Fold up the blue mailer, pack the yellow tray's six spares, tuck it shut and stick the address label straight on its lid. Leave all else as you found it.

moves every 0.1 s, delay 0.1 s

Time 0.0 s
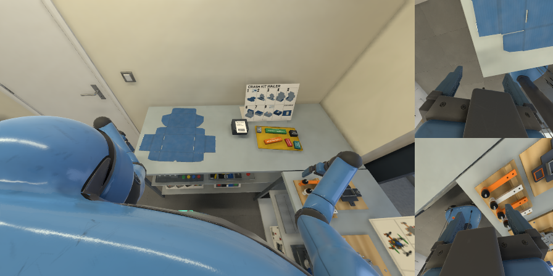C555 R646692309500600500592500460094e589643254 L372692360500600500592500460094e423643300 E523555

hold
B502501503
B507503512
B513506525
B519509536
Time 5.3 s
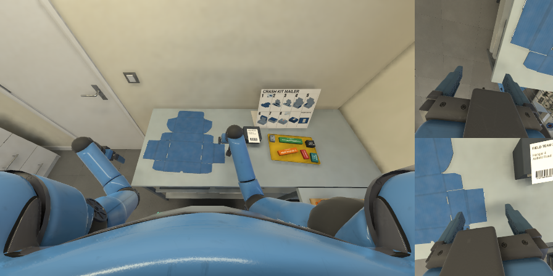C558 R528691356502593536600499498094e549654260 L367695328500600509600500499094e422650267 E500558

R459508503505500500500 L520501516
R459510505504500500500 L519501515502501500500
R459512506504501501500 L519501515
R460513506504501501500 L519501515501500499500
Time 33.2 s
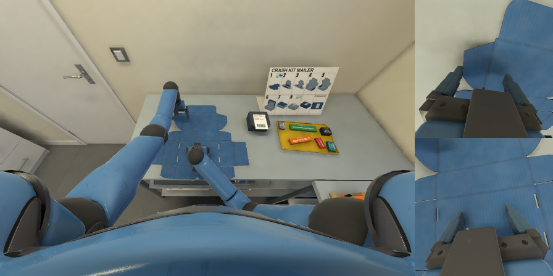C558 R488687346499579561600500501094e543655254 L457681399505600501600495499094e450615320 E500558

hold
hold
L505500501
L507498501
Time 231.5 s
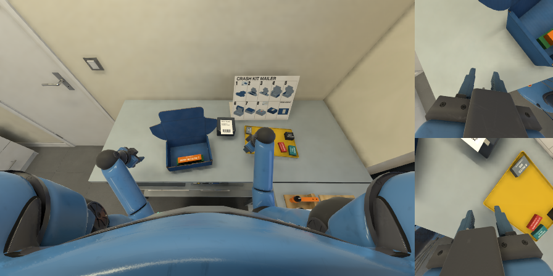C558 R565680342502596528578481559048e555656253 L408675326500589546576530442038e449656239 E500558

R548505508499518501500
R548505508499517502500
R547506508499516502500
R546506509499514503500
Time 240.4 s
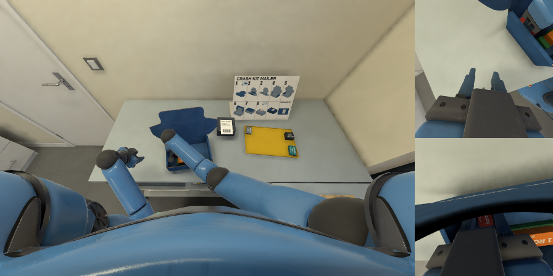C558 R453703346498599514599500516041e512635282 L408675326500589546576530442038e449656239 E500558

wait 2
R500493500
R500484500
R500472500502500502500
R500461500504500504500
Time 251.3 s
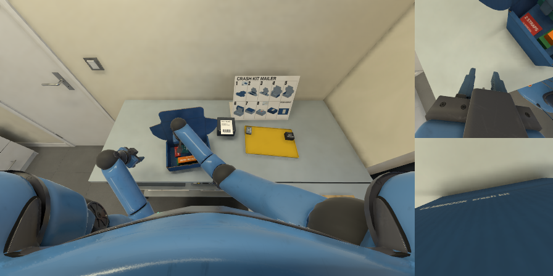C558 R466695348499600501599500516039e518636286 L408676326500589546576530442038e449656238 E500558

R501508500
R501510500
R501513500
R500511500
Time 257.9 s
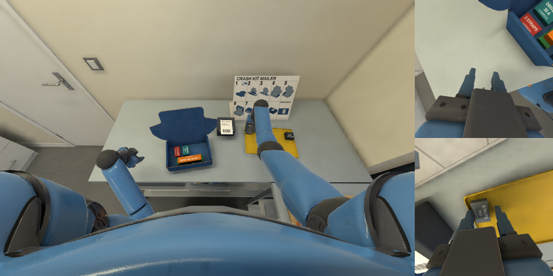C558 R575702385500600500598500478050e563628307 L408675326500589546576530442038e449656239 E500558

R503500499
R504499499
R506499499
R506501499
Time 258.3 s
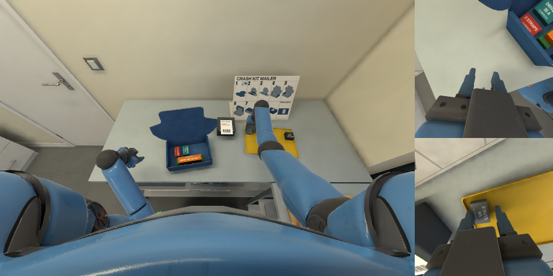C558 R577701385500600500598500478050e564628307 L408675326500589546576530442038e449656239 E500558

R504502499
R502503499
R502503500
R501502500
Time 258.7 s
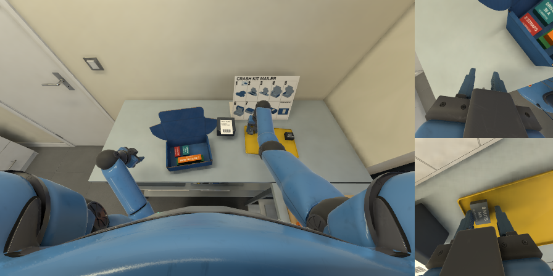C558 R578703384500600500598500478050e565628307 L408675326500589546576530442038e449656239 E500558

R500501500
R500501500500500500482
hold
hold
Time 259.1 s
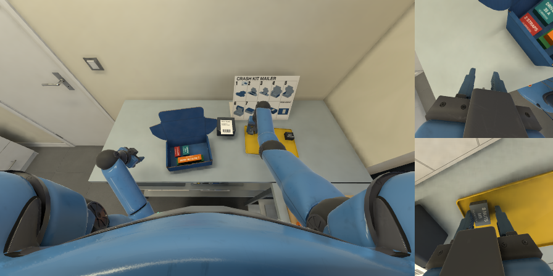C558 R579703385500600500598500478050e565627308 L408675326500589546576530442038e449656239 E500558

hold
hold
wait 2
R500500499500500500496
hold
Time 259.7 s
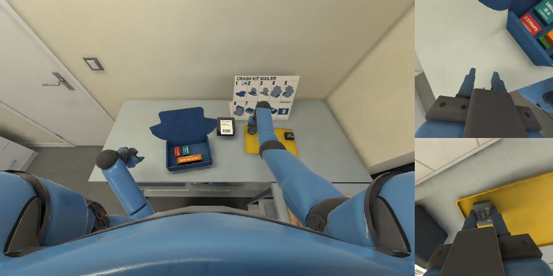C558 R579703385500600500598500478035e565628307 L408675326500589546576530442038e449656239 E500558

hold
hold
R500493500
R499485500
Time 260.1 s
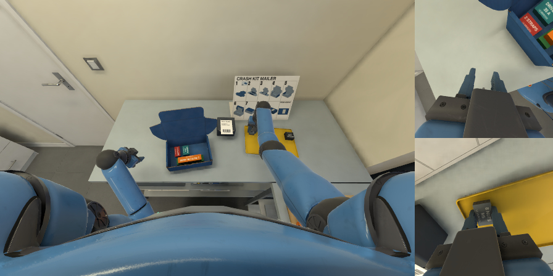C558 R579702384500600500598500478035e565628307 L408675326500589546576530442038e449656239 E500558

R496475495502499500500
R493468488504498499500
R488472477505497499500
R484478470507497499500
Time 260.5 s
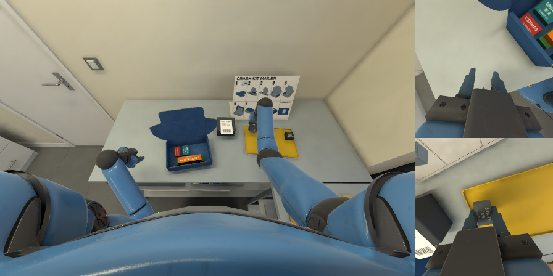C558 R575690379501600505598500481035e562637297 L408675326500589546576530442038e449656239 E500558

R483482466508496499500
R482482465509495499500
R480483465509495499500
R479485465508496499500
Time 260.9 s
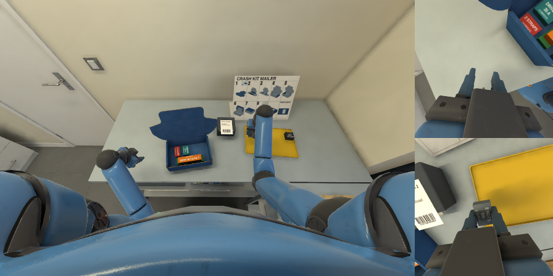C558 R567682364502598520599500487035e558649277 L408675326500589546576530442038e449656239 E500558

R472487469506496500500
R463489472504495502500
R459492476502494502500
R459495480502495502500
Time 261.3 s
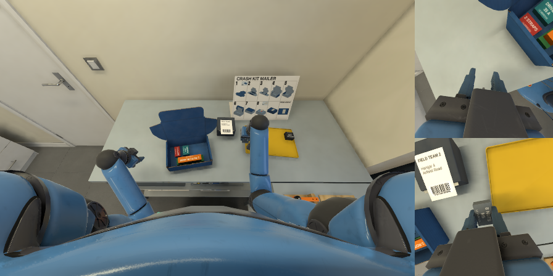C558 R552677352500596527600502494035e553654264 L408675327500589546576530442038e449656239 E500558

R458495481501495503500
R458495481501495503500
R457495482501495503500
R457495482501495503500
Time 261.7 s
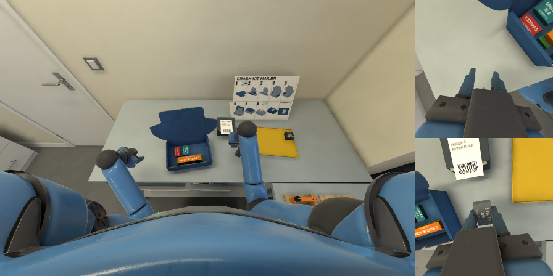C558 R534675344495596529600505502035e551655257 L408675326500589546576530442038e449656239 E500558

R456497487500494502500
R455500493499494502500
R454501501498495502500
R454501508497496501500
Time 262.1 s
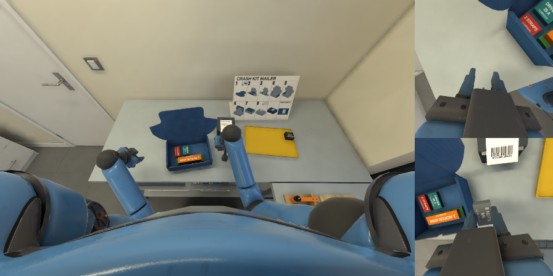C558 R514675341490596527599508510035e547655259 L408675327500589546576530442038e449656239 E500558

R455501511496496500500
R455502510496495500500
R456505510496496500500
R457510511495498499500
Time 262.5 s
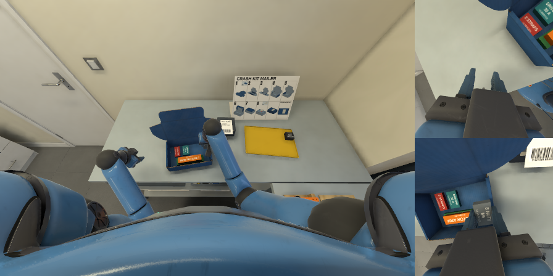C558 R494676345489597520599508515035e538651270 L408675326500589546576530442038e449656239 E500558

R462517510492499497500
R468525509491499495500
R479532506491500495500
R491536502491500495500
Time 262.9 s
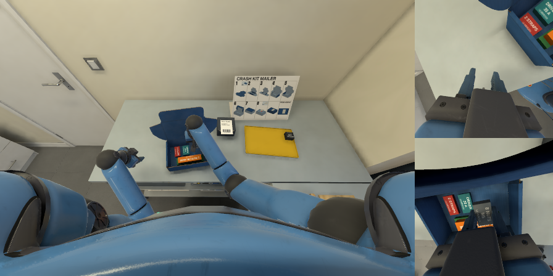C558 R480687349496600507599503515035e528644280 L408676326500589546576530442038e449656239 E500558

R498530500494500496500
R501521499496500497500
R501513499
R500508499
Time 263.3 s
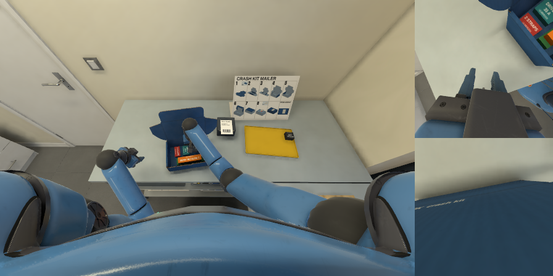C558 R480697349501600500599499515035e525641283 L408675326500589546576530442038e449656239 E500558

R500509500
R500512500
R500511500
R500508500
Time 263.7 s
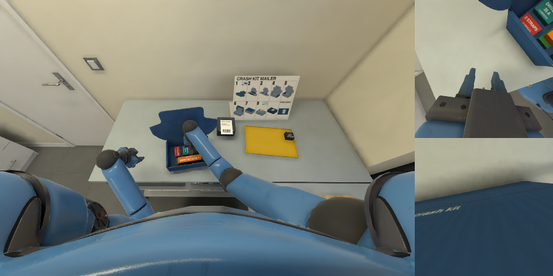C558 R480702349501600500599500515035e525641283 L408676326500589546576530442038e449656239 E500558

R500505500
hold
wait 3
R500500500500500500515
R500500500500500500506
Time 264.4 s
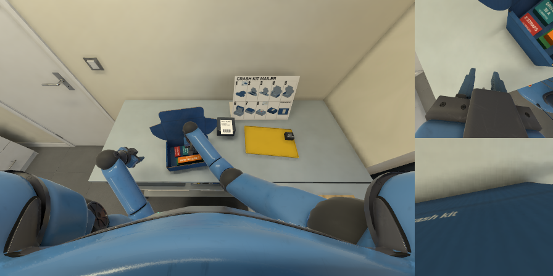C558 R480703349500600500599500515035e525641283 L408675326500589546576530442038e449656239 E500558

hold
hold
hold
hold
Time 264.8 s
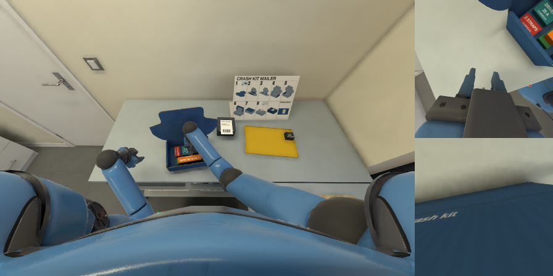C558 R479703349500600500599500515041e525641283 L408675326500589546576530442038e449656239 E500558

hold
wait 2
R500492500
R500484500
R499472500502500502500
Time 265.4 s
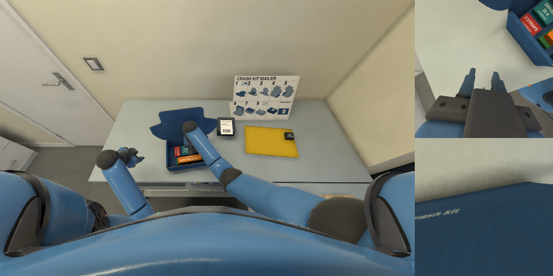C558 R479700349500600500599500515041e525641283 L408675326500589546576530442038e449656239 E500558

R499461500504500503500
R501455500506499504500
R506457499508499505500
R522468496508497503500
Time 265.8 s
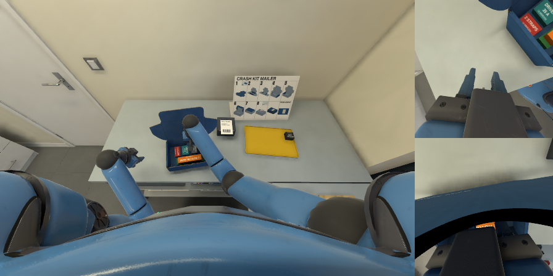C558 R480682349494599510599505517041e528644280 L408676326500589546576530442038e449656239 E500558

R537481491508494501500
R544490488507492500500
R546495487507492499500
R547497487507493499500
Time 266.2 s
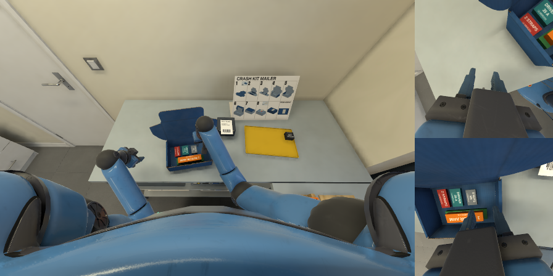C558 R498676344491598520596503527041e538651269 L408675326500589546576530442038e449656239 E500558

R547498487506493498525
R547499487506492498500
R547500488506491498500
R548501494503490496500
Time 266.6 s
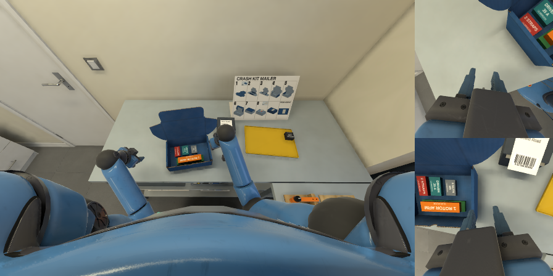C558 R518675339490595528592498539044e549655255 L408675326500589546576530442038e449656239 E500558

R549502502501489493500
R549503509499488491500
R548504513497488490500
R547505515496488490500
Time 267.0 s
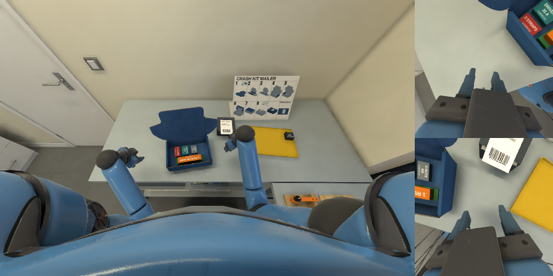C558 R539676341496596526583489555066e552655255 L408675326500589546576530442038e449656239 E500558

R546504516497487490500
R548502515497487490500
R549501514497487490500
R548503514497487490500
